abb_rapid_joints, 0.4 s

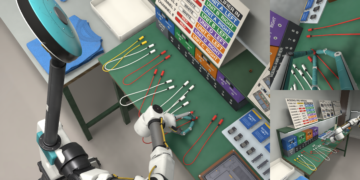R joints -18 136 46 128 -117 63 96, 670 -200 13, 76 -10 -64, -64 9 -76, 12, tips 0 -13 199, 11 5 199, -11 5 199. Torso joints 119. Base. Camera 151 -786 1829, 19 42 -89, 83 -56 -9
MoveAbsJ [-17.7,135.6,46.1,127.7,-117.2,62.7,95.9], vmax, fine, tool0;
g_MoveTo 11.8;
Set_thumb [0.0,-13.1,199.2];
Set_index [10.8,5.1,198.8];
Set_middle [-10.7,5.2,198.8];
Set_torso [119.3];
Set_base [0.0,0.0,0.0];

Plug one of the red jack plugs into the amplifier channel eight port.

MoveAbsJ [-17.8,135.6,46.0,127.8,-117.3,62.7,96.0], vmax, fine, tool0;
g_MoveTo 17.7;
Set_thumb [0.0,-24.1,199.7];
Set_index [-11.2,-4.7,189.4];
Set_middle [10.9,-4.3,189.8];
Set_base [-0.2,-0.1,0.0];
